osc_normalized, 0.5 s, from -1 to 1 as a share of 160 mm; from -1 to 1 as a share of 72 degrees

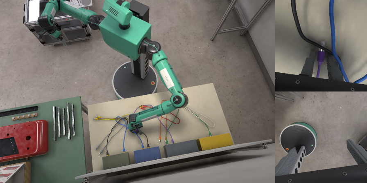R 347 -434 375, 0 0 -100, 0 -100 0, 110. L 570 407 15, 15 19 -97, 80 -60 1, 26. Base. Camera 729 568 1546, -28 -21 -94, -53 84 -3

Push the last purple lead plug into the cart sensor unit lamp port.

[0.000, 0.000, 0.000, 0.000, 0.000, 0.000, -1.00, -0.001, -0.003, 0.001, 0.000, 0.000, 0.000, 0.92, 0.000, 0.000, 0.000]
